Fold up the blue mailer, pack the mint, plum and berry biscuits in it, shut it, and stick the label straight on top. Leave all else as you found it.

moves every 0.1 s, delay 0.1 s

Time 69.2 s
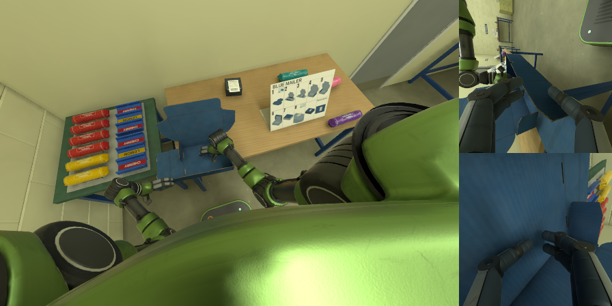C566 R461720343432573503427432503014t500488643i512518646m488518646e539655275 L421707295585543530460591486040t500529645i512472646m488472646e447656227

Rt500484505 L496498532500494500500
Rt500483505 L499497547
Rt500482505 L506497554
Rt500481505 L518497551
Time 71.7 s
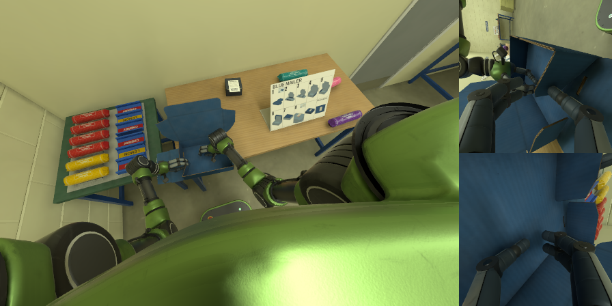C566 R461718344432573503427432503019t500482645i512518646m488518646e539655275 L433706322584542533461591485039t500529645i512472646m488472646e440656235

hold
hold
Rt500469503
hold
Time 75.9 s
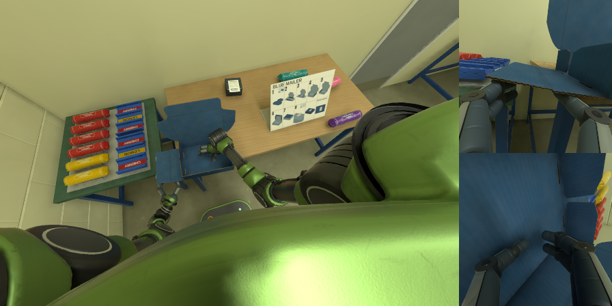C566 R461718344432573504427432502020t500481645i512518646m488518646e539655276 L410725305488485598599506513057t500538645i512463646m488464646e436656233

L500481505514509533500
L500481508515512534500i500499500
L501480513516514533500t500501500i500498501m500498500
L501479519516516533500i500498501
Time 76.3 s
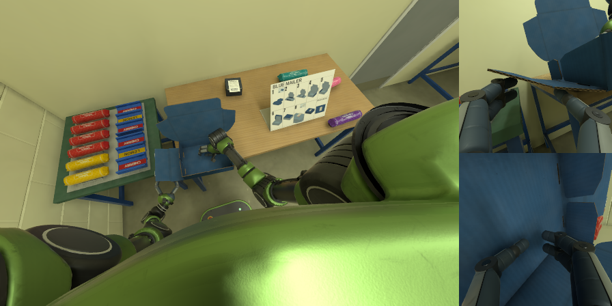C566 R461718344432573504427432502020t500481645i512518646m488518646e539655276 L411718307508467594591542507058t500538645i512463646m488463646e430655236

L503478525517518533500t500502500i500496501m500498500
L504478529517520532500
L506478531516522531500t500502500i500497500m500498500
L508479532513523530500t500502500i500497500
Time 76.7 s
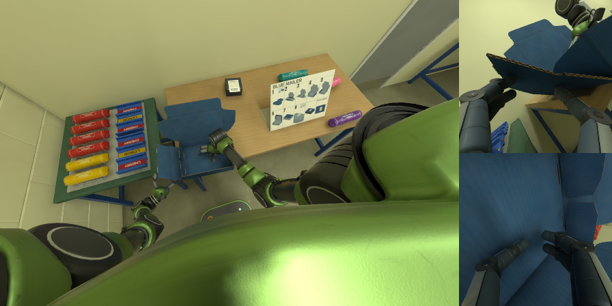C566 R461718344432573504427432502020t500481645i512518646m488518646e539655276 L412711314542459581569572501062t500540645i512460647m488462646e422653243

L510480531511523530500t500502500i500497500m500497500
L513481526508522531500t500502500
L516482521507521532500t500503500i500498500m500497500
L520484516505521532500
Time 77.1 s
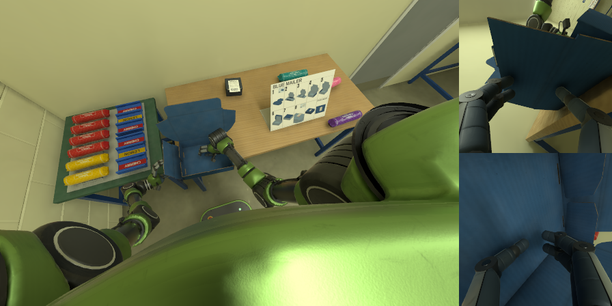C566 R461718344432573503427432502020t500481645i512518646m488518646e539655275 L416704323574471560538592497067t500542645i512457647m488459646e423652247

L522485512504521532500i500498499m500498500
L523487509502522532500
L523489508501521530500i500498500
L517493505500515521500
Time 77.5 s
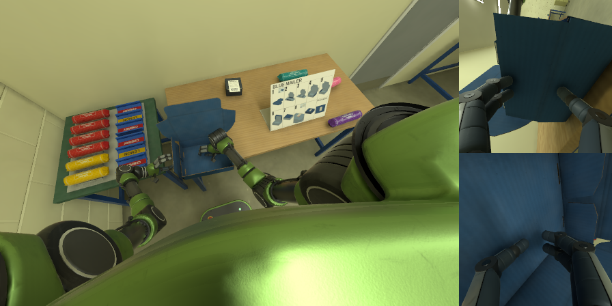C566 R461718344432573503427432502020t500481645i512518646m488518646e539655276 L425700327594505535495600497071t500544645i512455646m488457646e428654247

L510496503500507511500
Li500501500
hold
hold
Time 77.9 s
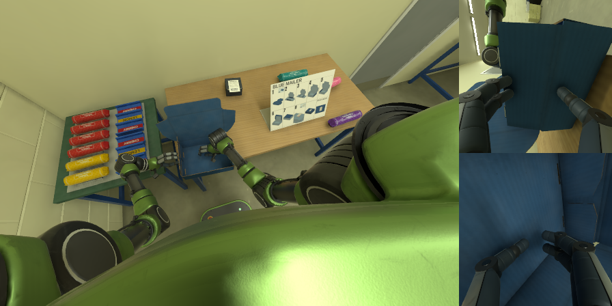C566 R461718344432573503427432503020t500481645i512518646m488518646e539655275 L427699327595515529486599497071t500544645i512455646m488457646e430654247

L505500502497502510500
L510500504494504520500i500502500
L513499506492505528500
L515500506491505530500t500499500i500504500m500501500
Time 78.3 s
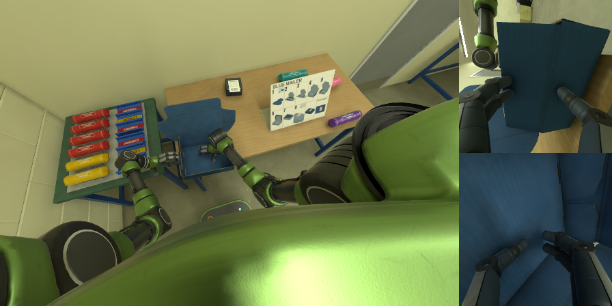C566 R461718344432573503427432502020t500481645i512518646m488518646e539655276 L430699328590537523464593492071t500544645i512455646m488457646e433654246

L514502506491503531500t500496500i500503500m500503500
L513504504492502531500t500492499i500506500m500506500
L512506504492500531500t500485499i500511500m500512500
L511507503493500531500t500492499i500507500m500508500
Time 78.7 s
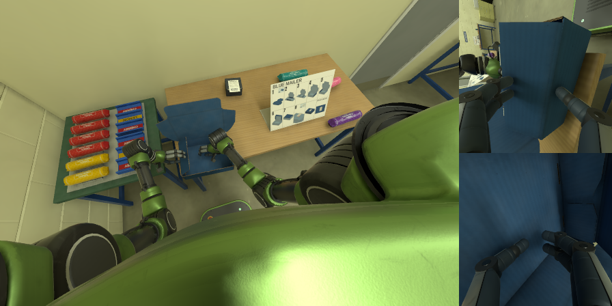C566 R461718344432573503427432502020t500481645i512518646m488518646e539655276 L433701329571569516433573485059t500537645i512461646m488461646e438655244

L510508503493500531500t500495500
L509509503493500531500
L508510502493500531500m500503500
L507510502493500530500t500495500i500504500m500506500
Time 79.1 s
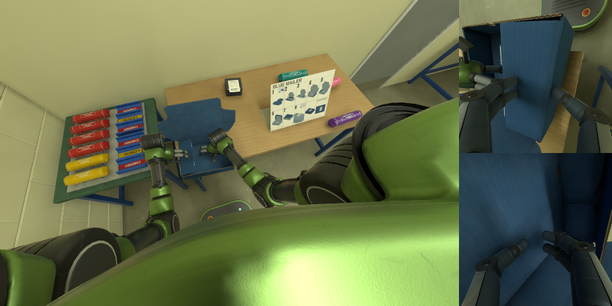C566 R461718344432573504427432502020t500481645i512518646m488518646e539655276 L435704330541591510412542480055t500535645i512463646m488463646e441655243

L505510502493500528500
L504510502493500527500t500495500i500504500m500506500
L503510501494500526500i500504500m500506500
L502510501494500525500t500495500i500504500m500507500
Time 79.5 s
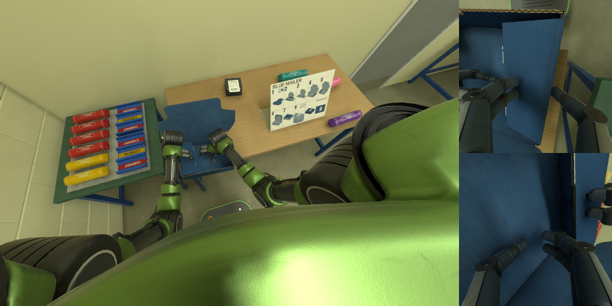C566 R461718344432573503427432502020t500481645i512518646m488518646e539655276 L435707330511599503403511478048t500532645i512467646m488467646e444655246

L501508500496500518500t500494499i500505499m500507499
Lt500493499i500506499m500508499
Lt500492498i500506499m500509498
Lt500491498i500506499
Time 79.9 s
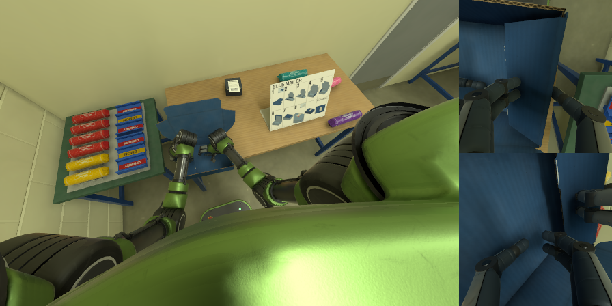C566 R461718344432573503427431502020t500481645i512518646m488518646e539655276 L435708330499600501402499478043t500530645i512470646m488470646e445655247

Lt500490498i500507499m500509498
Lt500490498i500507499m500509499
Lt500489498i500507499m500509499
Lt500490498i500505499m500507499
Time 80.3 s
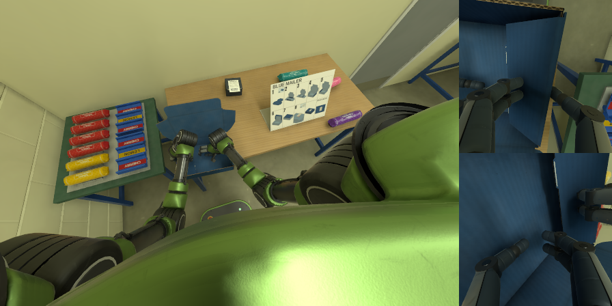C566 R461718344432573503427432502020t500481645i512518646m488518646e539655276 L434708330498600501402499478037t500528644i512474645m488474646e445655248

Lt500493499i500501500m500503500
Lt500496500i500498501m500501501
L501506500499500500500t500498500i500499500m500501500
L501514500498500502500t500500499i500501500m500500499
Rt500469503 L500521500498500503500t500500501i500499501m500498501
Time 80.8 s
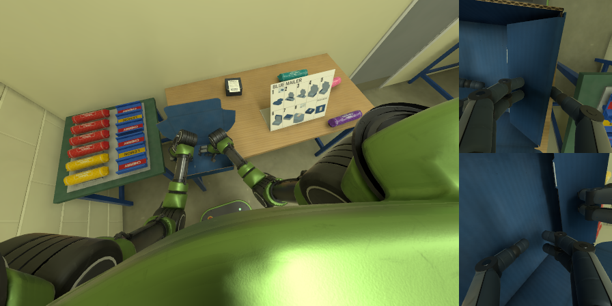C566 R461718344432573504427432502020t500481645i512518646m488518646e539655276 L434708330498600501402498478037t500528645i512474646m488475646e445655248

L499525500498500504500
L499525500498500504500t500495500i500502501m500503501
L498525499499500504500i500504500
R503507499 L498521499499500503500t500495498i500505499m500506499
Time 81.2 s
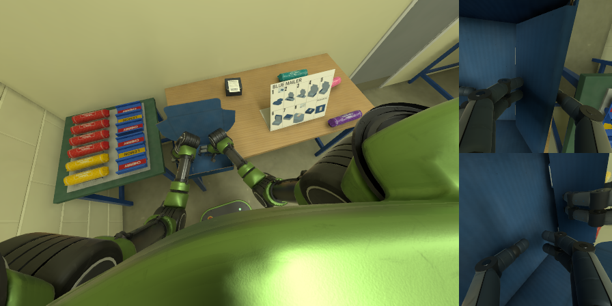C566 R461718344432573503427431502020t500481645i512518646m488518646e539655276 L434716330493600499403493478036t500527645i512474646m488475646e446654249

R503501499 Lt500494499i500505499m500505499
R503495499 L499507499t500494499m500505499
R504490499 L499503499t500494499i500504500
R504487499t500476502 L499502498t500493498i500504499m500505499
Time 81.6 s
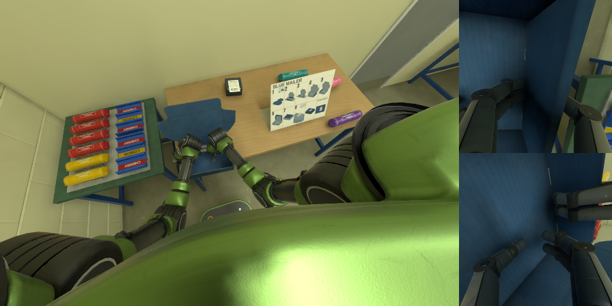C566 R461716344432573503427432503029t500472647i512518646m488518646e540655275 L434719329492600499403491478029t500524645i512478645m488479645e446654248

R504485499500500500500t500483501 L498502498t500492498i500505499m500505499
R503482501500499503500t500492500 Lt500492498i500506499m500506499
R502478505500497506500t500502500 L498502498t500491498m500507499
R502475508500496510500t500520498 L498502498i500508498m500508498
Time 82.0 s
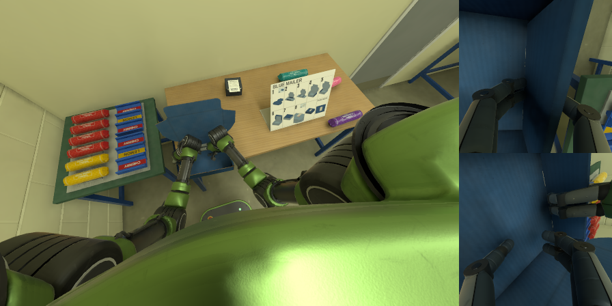C566 R461709344430571502429430502046t500456649i512518646m488518646e540655274 L433719328492600499403491478027t500522644i512479646m488479645e446654248

R501474511500495512500t500523497 L497502498t500490497i500509498m500509498
R502474512500495514500t500520497 L497502497t500489497i500510497m500511497
R501473512500495514500
R502473512500495515500 L498502497t500488496i500511497m500511497
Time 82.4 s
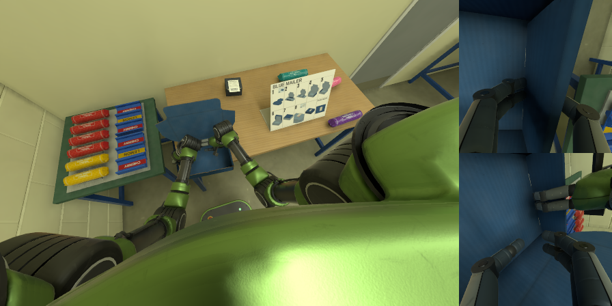C566 R462700348420560498440420498022t500479646i512518646m488518646e541655275 L432719328492600499403492478025t500521644i512479646m488480645e446655247

R501473512500495514500 L498502497t500487496i500511497m500512497
R502478510500496512500 L497502497500500497500t500486495i500512496m500513496
R501486506 L496502497501500492500
L496502497502500487500t500485495i500513496m500514496
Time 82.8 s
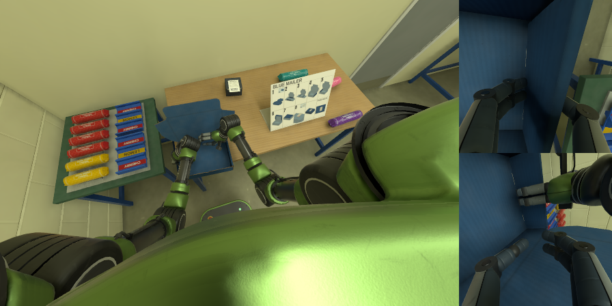C566 R462693351413548494452413496021t500480646i512518646m488518646e541655277 L432719328493600499403493478024t500521644i512480646m488480645e445655246

L495501497503500484500t500484494i500514495m500515495
L495501497504500483500
L496501497504500482500t500485494i500517494m500518493
R490500497 L497501498503500486500
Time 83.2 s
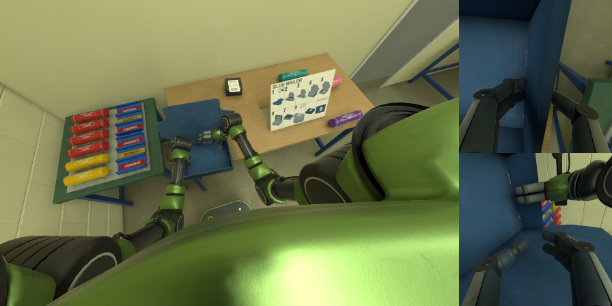C566 R462692351412547494453412496021t500480646i512518646m488518646e542655277 L431719327511599503403512479021t500518643i512479646m488479646e443655243

R473501493 L499500499502500491500t500486495i500519493m500520492
R458501489 L500500499
R450501487
R448501487 Lt500488497i500516493m500517493
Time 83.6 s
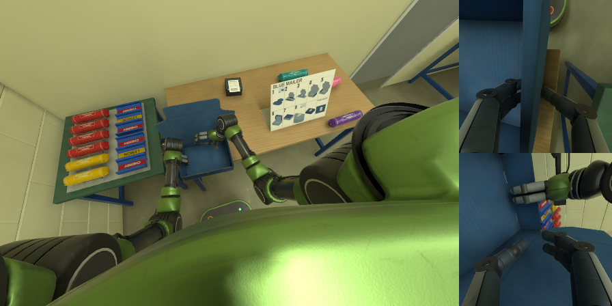C566 R453692349412547493453412496021t500480646i512518646m488518646e538654279 L430719327521598505405522479012t500514641i512484645m488484645e443655242

R447501487
R447501487
R447501487 Lt500489497i500515494m500516493
R457500489
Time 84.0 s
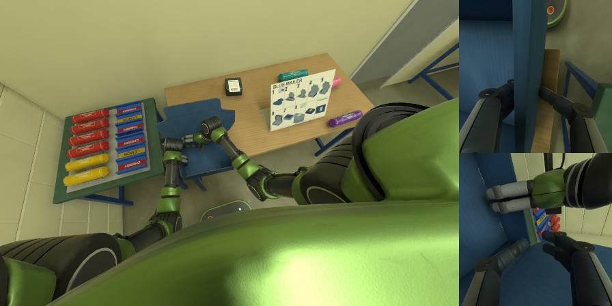C566 R434693345412547494453412496021t500480646i512518646m488518646e530652283 L430719327521598505405522479005t500510641i512488644m488488644e443655242

R475500493
R491500496 Lt500488496i500513495m500514494
hold
R501499499
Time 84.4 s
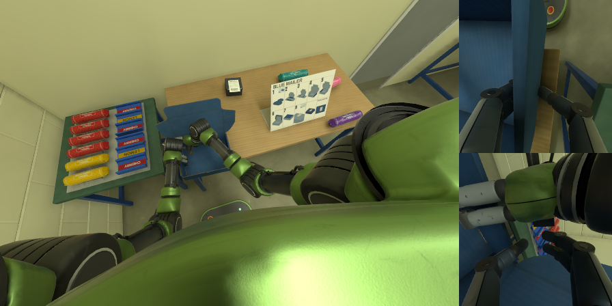C566 R426693343412547494453412496021t500480646i512518646m488518646e527651284 L430719327521598505405522479004t500510642i512489645m488489644e443655242

Lt500487495i500515493m500516493
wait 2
L500500498
R501499500
hold
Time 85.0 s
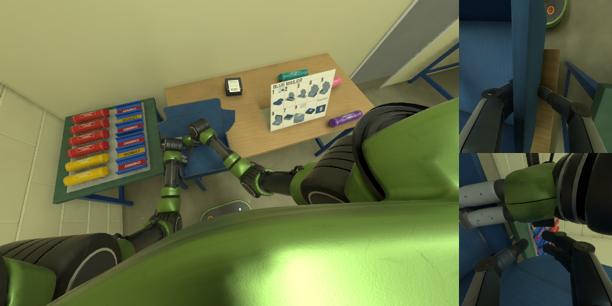C566 R426693343412547494453412496021t500480646i512518646m488518646e527651284 L430719327521598505405522479004t500510642i512489645m488490645e443655242

hold
hold
R500508498500499500500 Lt500490496i500514494m500515493
R500515497500498500500 Lt500493498i500512495m500513494
R500519497 Lt500495499i500510496m500512495
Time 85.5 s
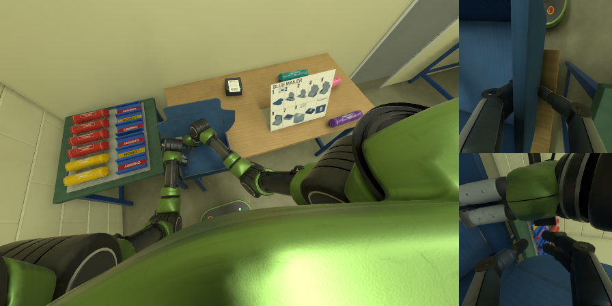C566 R425695343412547493453412495021t500480646i512518646m488518646e527651285 L430719327521598505405522479004t500510643i512489645m488490645e443655242

R500517498 Lt500496499i500509496m500511495
R501515499 Lt500497500m500510496
R501515499 Li500508497m500509496
R500517499t500493502 Lt500497500i500507497
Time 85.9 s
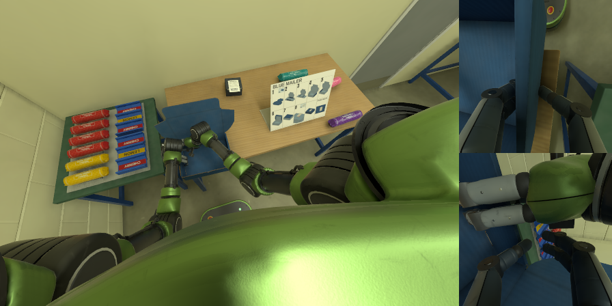C566 R425700343412547492453412495012t500489643i512518646m488518646e526650285 L430719327521598505405522479005t500512644i512489645m488490645e442655242

R500517499t500489503 Lm500508496
R500515499t500484505 Li500506497
Rt500478507 Lt500495498i500507497m500508496
Rt500473509
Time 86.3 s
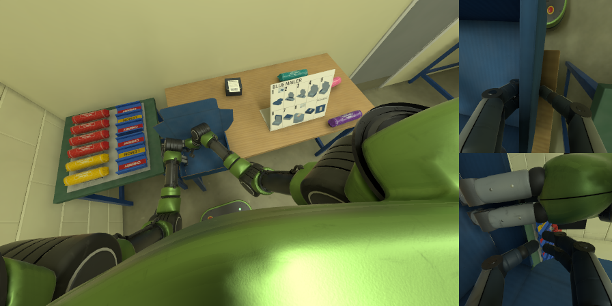C566 R425702344412547492454412495004t500497638i512518646m488518646e526650286 L430719328521598505405522479005t500512644i512490645m488490645e442655243

Rt500469510 Lt500495499m500508497
Rt500465510
Rt500462510
Rt500459509
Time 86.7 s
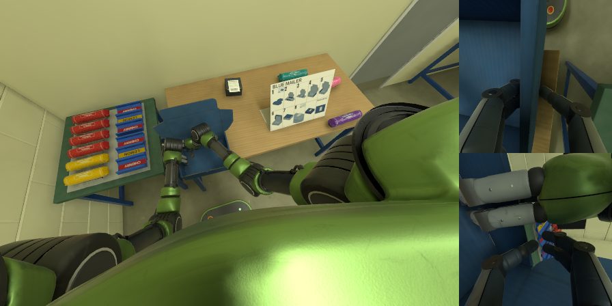C566 R425702344412547492454412495006t500495640i512518646m488518646e525650286 L430719328521598505405522479005t500512644i512490645m488490645e442655243

Rt500457509
Rt500455508
Rt500455507
R501512499 Lt500492497i500508497m500510495
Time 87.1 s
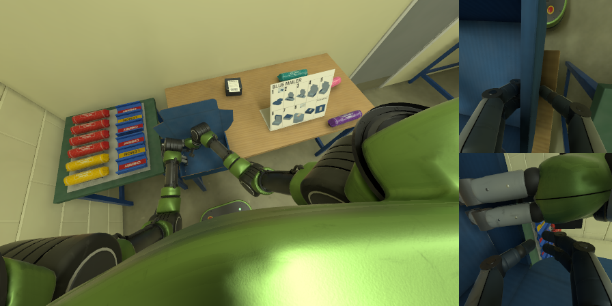C566 R425701344412547492454412495010t500491642i512518646m488518646e525650287 L430719328521598505405522479005t500512645i512490645m488490645e442655244

R500504498499499499500 Lt500485493i500513494m500515492
R499495497499498499500 Lt500483492i500515493m500517491
R498486496 Lt500483492i500516493m500518491
R502481496499497500500 L500500501t500484493
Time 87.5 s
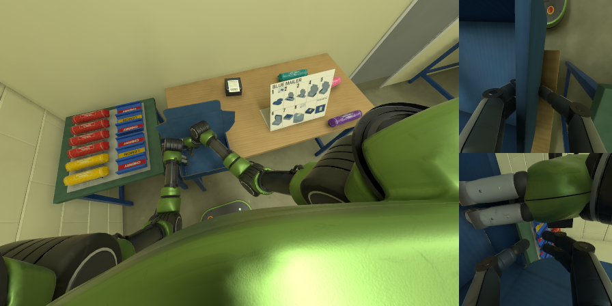C566 R424697343412547491453412494025t500476646i512518646m488518646e525650286 L430719327521598505405522479004t500511644i512490645m488490645e442655243

R520480501t500472502 L499499510500499500500
R530484503t500482500 L498499515
R525490504t500493500 L499499515
Rt500519499
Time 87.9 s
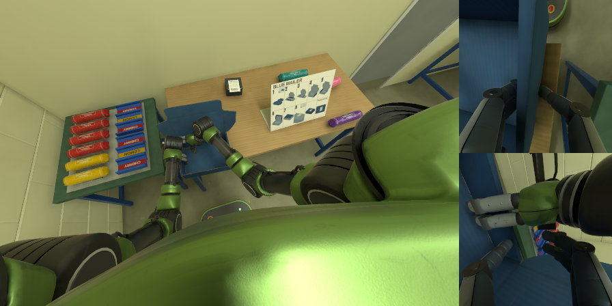C566 R432691344413547489453412494050t500451648i512518646m488518646e530651284 L430719331521598505405522478004t500511644i512490645m488490645e442655246

R503498500t500527498
Rt500525497
hold
hold
